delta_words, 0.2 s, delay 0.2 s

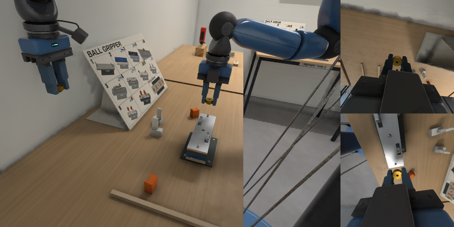R 149 286 564, 1 100 0, -95 0 31, 25. L -278 217 456, 0 100 0, 33 0 95, 25. Base. Camera 426, 3 52 85, 100 -6 0

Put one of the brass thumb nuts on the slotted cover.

R right 2 down 5 near 5 tipaway 0 close 5 L right 0 close 6
